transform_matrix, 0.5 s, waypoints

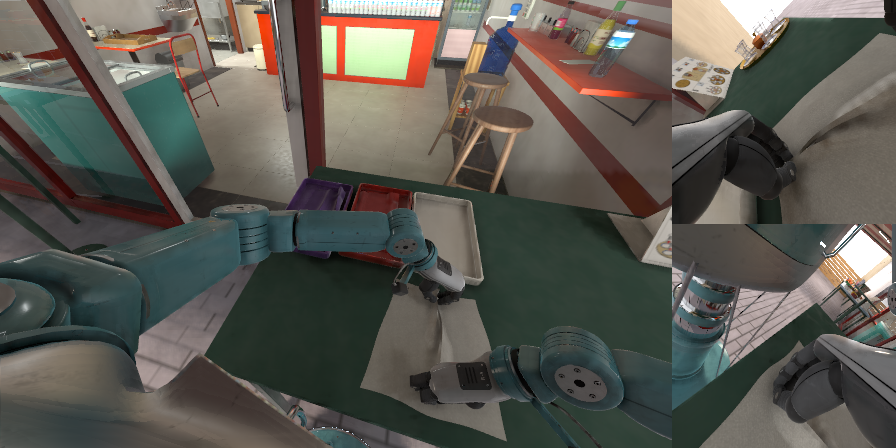R 299 -83 12, 0 1 -100, -36 93 1, 0, tips 17 47 117, 20 57 122, 4 66 123. L 483 -33 13, 1 -1 -100, -36 93 -1, 2, tips 18 -45 118, 20 -60 123, 5 -63 122. Base. Head 28 46. Camera 142 38 535, 61 33 -72, 47 -88 0
right matrix: -0.933 -0.360 -0.003 0.299 -0.360 0.933 0.008 -0.083 0.000 0.008 -1.000 0.012; gripper: 0.000; thumb: 0.017 0.047 0.117; index: 0.020 0.057 0.122; middle: 0.004 0.066 0.123
left matrix: -0.935 -0.355 0.010 0.483 -0.355 0.935 -0.008 -0.033 -0.007 -0.011 -1.000 0.013; gripper: 0.002; thumb: 0.018 -0.045 0.118; index: 0.020 -0.060 0.123; middle: 0.005 -0.063 0.122
base: 0.000 0.000 0.000
head: 0.489 0.804

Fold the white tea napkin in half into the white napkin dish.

right matrix: -0.934 -0.358 -0.004 0.301 -0.358 0.934 0.006 -0.090 0.002 0.007 -1.000 0.011; gripper: 0.022; thumb: 0.015 0.030 0.125; index: 0.021 0.064 0.126; middle: 0.004 0.066 0.127
left matrix: -0.934 -0.356 0.007 0.480 -0.356 0.934 -0.003 -0.026 -0.006 -0.005 -1.000 0.011; gripper: 0.016; thumb: 0.015 -0.029 0.125; index: 0.021 -0.064 0.126; middle: 0.004 -0.064 0.125
